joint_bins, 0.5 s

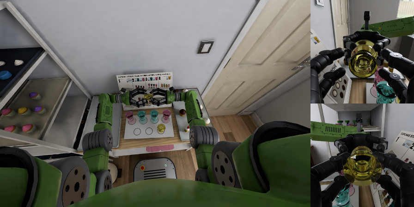R joints 10 -15 81 13 127 -116 27, 514 -22 237, 9 100 -1, 100 -9 0, 30, tips 19 -24 146, 18 22 146, -18 20 145, -18 -19 146. L joints 10 -5 68 18 132 -124 33, 519 22 239, -1 -100 0, -100 1 0, 56, tips 19 36 146, 18 -36 146, -18 -36 146, -18 36 147. Torso joints 735. Base. Camera 104 -7 789, 54 -5 -84, -9 -100 0

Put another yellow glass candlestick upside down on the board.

136 133 124 131 132 113 135 31 128 128 128 128 128 128 128 128 128 128 128 128 137 133 128 121 135 114 135 113 128 128 128 128 128 128 128 128 128 128 128 128 127 128 128 128
